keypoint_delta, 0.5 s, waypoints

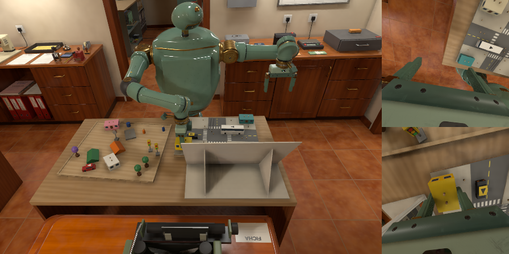R -68 738 854, 0 100 0, 8 0 100, 51. L 405 570 1031, 0 100 0, -100 0 3, 110. Base. Camera 812, -3 61 79, 100 4 0

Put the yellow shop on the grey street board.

R499507501501500509500500488 L500500500 B500500500
